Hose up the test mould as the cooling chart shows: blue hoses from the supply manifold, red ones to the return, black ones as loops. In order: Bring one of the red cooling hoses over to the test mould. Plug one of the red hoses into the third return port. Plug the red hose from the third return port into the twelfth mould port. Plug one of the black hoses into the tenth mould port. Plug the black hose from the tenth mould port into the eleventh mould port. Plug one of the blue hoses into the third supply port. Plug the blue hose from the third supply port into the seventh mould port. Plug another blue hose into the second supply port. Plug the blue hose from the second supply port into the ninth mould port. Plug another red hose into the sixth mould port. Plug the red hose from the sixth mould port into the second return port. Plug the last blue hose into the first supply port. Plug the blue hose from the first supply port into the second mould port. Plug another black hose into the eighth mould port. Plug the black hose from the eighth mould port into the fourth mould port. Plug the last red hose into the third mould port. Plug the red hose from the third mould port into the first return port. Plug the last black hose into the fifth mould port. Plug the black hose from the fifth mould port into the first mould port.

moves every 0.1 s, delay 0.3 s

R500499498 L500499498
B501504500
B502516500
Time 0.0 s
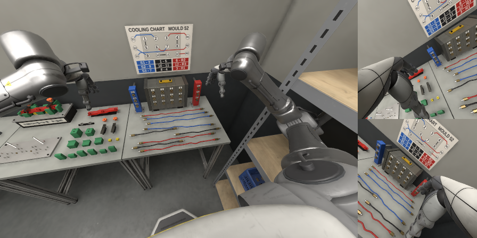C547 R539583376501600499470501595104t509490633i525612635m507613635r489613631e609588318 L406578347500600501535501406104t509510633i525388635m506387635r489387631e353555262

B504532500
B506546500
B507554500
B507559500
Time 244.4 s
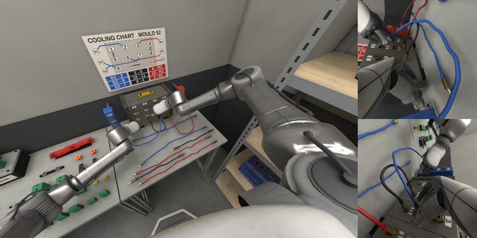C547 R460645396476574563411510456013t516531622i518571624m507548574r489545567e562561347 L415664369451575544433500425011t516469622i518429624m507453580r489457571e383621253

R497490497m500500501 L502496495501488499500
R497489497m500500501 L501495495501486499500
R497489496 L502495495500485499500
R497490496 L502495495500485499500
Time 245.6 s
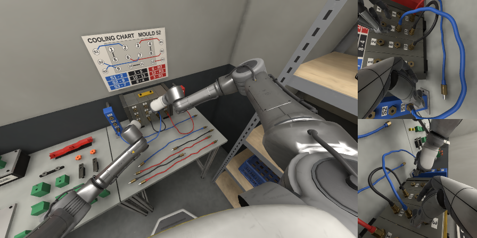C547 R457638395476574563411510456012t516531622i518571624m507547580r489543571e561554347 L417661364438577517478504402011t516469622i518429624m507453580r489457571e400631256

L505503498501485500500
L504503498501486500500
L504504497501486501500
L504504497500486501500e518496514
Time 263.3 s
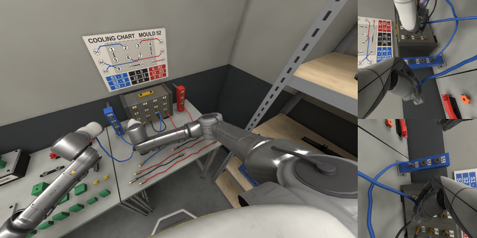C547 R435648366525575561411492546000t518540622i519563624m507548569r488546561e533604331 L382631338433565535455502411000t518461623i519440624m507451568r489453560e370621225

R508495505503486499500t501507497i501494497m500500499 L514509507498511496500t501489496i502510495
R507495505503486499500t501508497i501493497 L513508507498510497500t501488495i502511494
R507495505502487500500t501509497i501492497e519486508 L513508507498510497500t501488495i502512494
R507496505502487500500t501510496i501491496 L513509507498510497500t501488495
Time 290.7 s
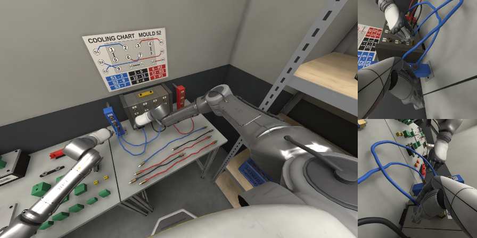C547 R430659378467583545411489456000t518539623i519562625m507547580r489543571e540578344 L381657350450575544440507420011t516469622i518429624m507453581r489457571e372622225

Rt501511496m500500496r500500497
Rt501511496i502490495m500500497r500500497
Rt501511496m500500497r500500497
Rt501511496m500500497r500500497
Rt501511496m500500497r500501497
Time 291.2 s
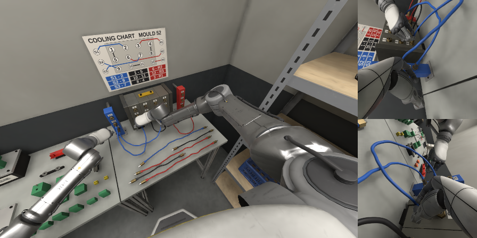C547 R430659378467583545411489456000t518539622i519561624m507547576r489543568e540578344 L381657350450575544440507420011t516469622i518429624m507453581r489457571e372622225

hold
Rt501511496m500500497r500501497
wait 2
R501499499t502517493i503484491m500501499r499502499
R500499501t503524489i505478486
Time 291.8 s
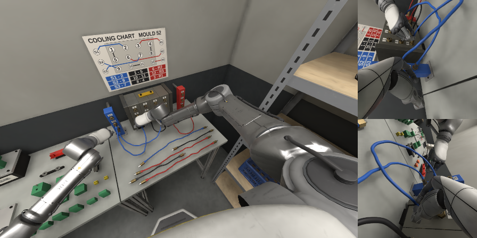C547 R430659378467583545411489456000t518540622i519561624m507547570r489545562e540578344 L381657350450575544440507420011t516469622i518429624m507453581r489457571e372622225

Rt503524489m500501499
R499499502t502524489i504478486
R499500503t503524489
R499499504t503524489m500501499
R498499504t503524489
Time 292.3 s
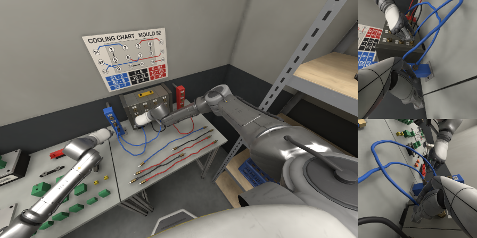C547 R429659379467583545411489456000t518540622i519561624m507548569r489547561e539578344 L381657350450575544440507420011t516469622i518429624m507453581r489457571e371622225

R498499505t503524489
R498499506t502524489
R498498506t503524489
R498498506t503524489
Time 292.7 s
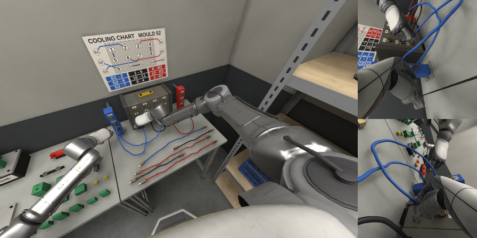C547 R429660379467583545411489456000t518540622i520561623m507549568r488547561e538578344 L380657350450574544440507420011t516469622i518429624m507453581r489457571e371622226

Rt503524489
R498499506t503524490
R497499507t503524490
Rt503524490
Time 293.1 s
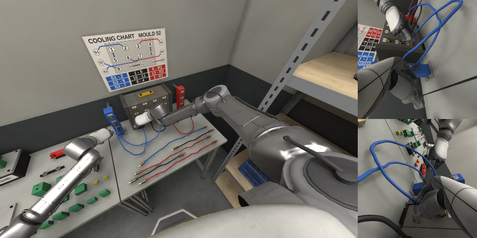C547 R429660380467583545411489456000t518540622i520561623m507549568r488547561e537578344 L380657350450574544440507420011t516469622i518429624m507453581r489457571e371622226

Rt503524489
Rt503524489
Rt503524489
Rt503524490
Rt503524490
Rt503524490
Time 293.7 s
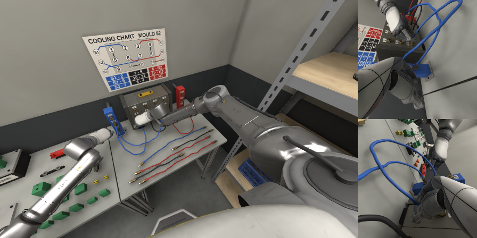C547 R428660381467583545411489456000t518540621i520560623m507549568r488547561e536579345 L380657351450574544440507420011t516469622i518429624m507453581r489457571e371622227

R498498506t503524489
R499498505t503524489
R499498503t503524489
R500498502t503524489
R501498501t503524489
R501499500t503524489
R502499498t503524489
R503499497t503524489
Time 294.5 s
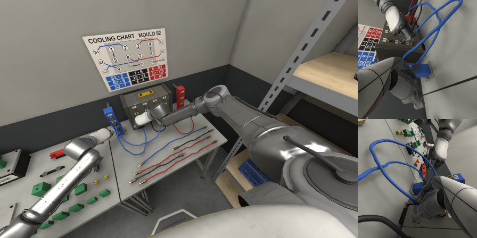C547 R429660380467583545411489456000t518540622i520560623m507549568r488547561e537578344 L380657350450575544440507420011t516469622i518429624m507453581r489457571e371622226

Rt503524489
R502499497t503524489
Rt503524489
Rt503524489
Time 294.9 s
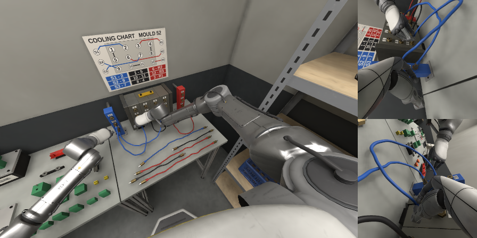C547 R429660379467583545411489456000t518540622i520561623m507549568r488547561e539578344 L381657350450575544440507420011t516469622i518429624m507453581r489457571e372622225

Rt503524489
Rt503524489
Rt503524488
Rt503524488
Rt503524488
Rt502521490i503481488m500499501
R501499498t501510495i502491494m500499505r501498504
Rt499497499i499504499m499498511r501497508
R501498498t498492500i498509500m499500508r500499507
Rt499491500i498509501m500500507r500499506
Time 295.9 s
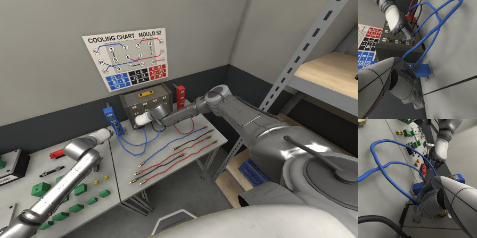C547 R429660379468583545411489456000t518540622i520561623m507548568r489547561e539578344 L381657350450575544440507420011t516469622i518429624m507453581r489457571e372622225

Ri498506501m500500502r500499504
Rt500498500m500500502
Ri500499500m500500501r500500501
Ri500499500
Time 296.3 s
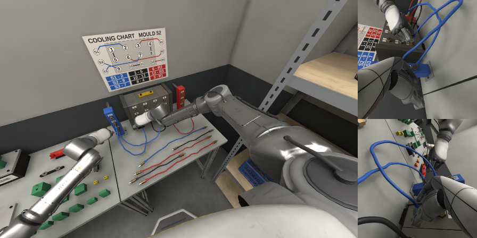C547 R429660379467583545411489456010t517532622i518570623m507547579r489544570e539578344 L381657350450575544440507420011t516469622i518429624m507453581r489457571e372622225

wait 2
R502494498
R504488497
R505482496
R507480495
R510479495
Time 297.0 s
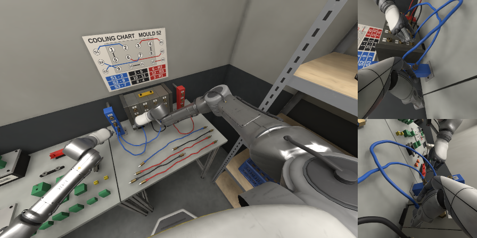C547 R429659379467583545411489456011t517531622i518570624m507547580r489543571e539578344 L381657350450575544440507420011t516469622i518429624m507453581r489457571e372622225

R512479495
R512483496
R511486497
R509489498
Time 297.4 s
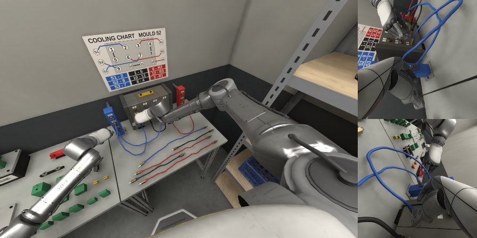C547 R432652377467583546411489456011t517531622i518570624m507547580r489543571e543571346 L381657350450575544440507420011t516469622i518429624m507453581r489457571e372622225

R508492499
R505495499
hold
hold
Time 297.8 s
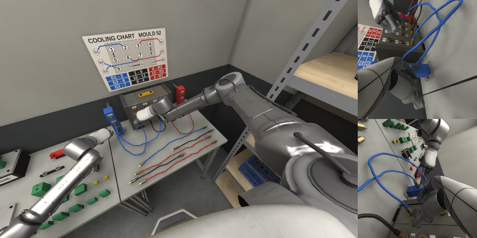C547 R436646376467583546411489456011t517531622i518570624m507547580r489543571e548566347 L381657350450575544440507420011t516469622i518429624m507453581r489457571e371622225

hold
R500500498
R499501495
R496503490500500501500
R492506484499500503500
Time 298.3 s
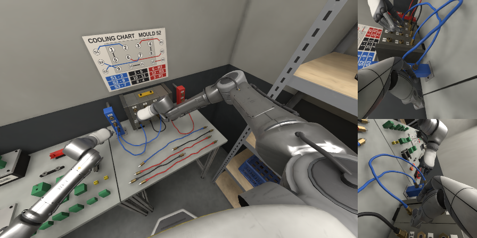C547 R437645376467583545411489456011t517531622i518570624m507547580r489543571e549565347 L381657350450575544440507420011t516469622i518429624m507453581r489457571e372622225

R489508478499501504500
R487508472499502506500
R486506469499503507500
R486504469499504508500
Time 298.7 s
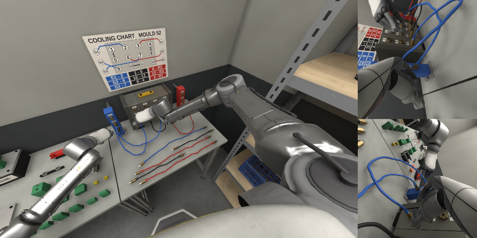C547 R434647372466583545411487456011t517531622i518570624m507547580r489543571e549569347 L381657350450575544440507420011t516469622i518429624m507453581r489457571e372622225

R488500471500506509500e508553479
R491496474500509510500
R498492481499512510500e513561467
R506489490499515510500e515562461
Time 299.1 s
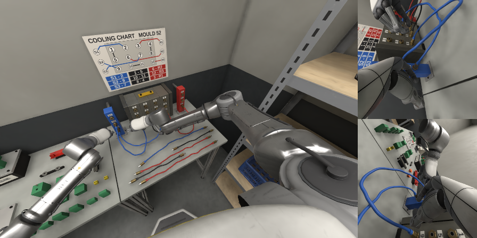C547 R428649360460580545411477461011t517531622i518570624m507547580r489543571e551583343 L381657350450575544440507420011t516469622i518429624m507453581r489457571e372622225

R518488499500518509500e516561454
R531489509500522507500e517558448
R546492518499525505500e518555443
R561497524499528502500e518552438
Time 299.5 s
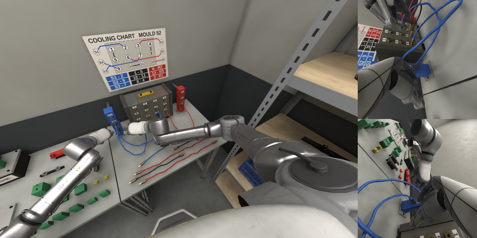C547 R427646354459576551409465478011t517531622i518570624m507547580r489543571e557606331 L381657350450575544440507420011t516469622i518429624m507453581r489457571e372622225

R577503526498530499500e518546435
R590510524497531497500e517539432
R601516519496532494500e516533431
R608520511495532492500e513527432
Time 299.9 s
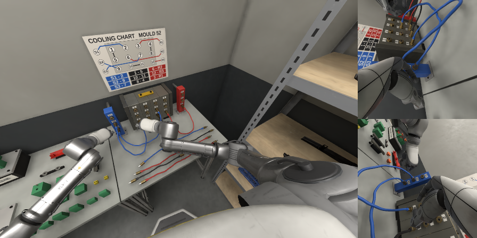C547 R447643363474575561409460511011t517531622i518570624m507547580r489543571e565628309 L381657350450575544440507420011t516469622i518429624m507453581r489457571e371622226

R611522502494531490500e512520436
R610523493493529488500e510515439
R605521485493526488500e507510445
R595518478493524488500e505507451
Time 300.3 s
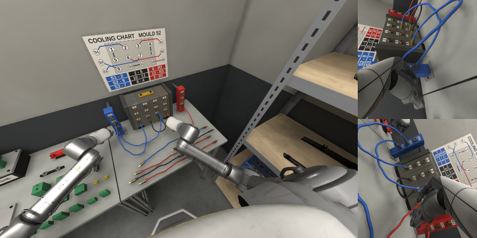C547 R489650370506581559420469551011t517531622i518570624m507547580r489543571e573641282 L380657350450575544440507420011t516469622i518429624m507453581r489457571e371622226

R583514475493521489500e504503459
R568510476494517491500e502501467
R552507479495513493500
R535505484496509494500e500501485
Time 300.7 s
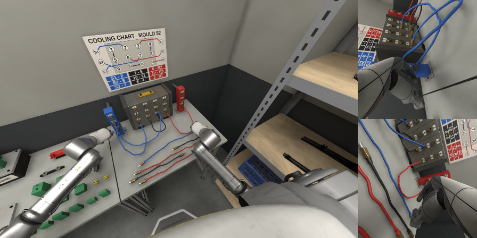C547 R531658364536583543439486578011t517531622i518570624m507547580r489543571e578646259 L380657350450575544440507420011t516469622i518429624m507453581r489457571e371622226

R518502491498505496500
R506500497
hold
hold
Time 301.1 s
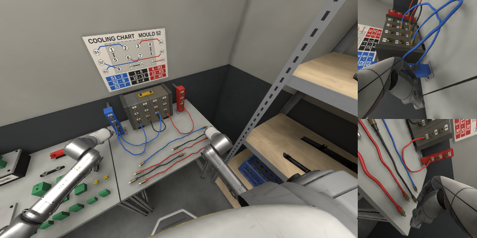C547 R551661356549582531451496587011t517531622i518570624m507547580r489543571e580645248 L380657351450575544440507420011t516469622i518429624m507453581r489457571e371622226

hold
hold
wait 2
R500500500
hold
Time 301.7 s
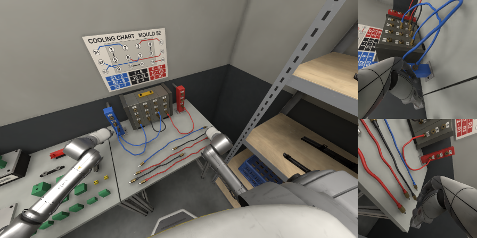C547 R551661356550581530452497588011t517531622i518570624m507547580r489543571e580646247 L380657351450575544440507420011t516469622i518429624m507453581r489457571e371622226

hold
R500499499
Lt500499500i500502500
L502493494499497500500t500497499i500503499m500500499
L505486488498494500500t500499500i500501500m499500500
L511480480498491500500
L515478474497488499500
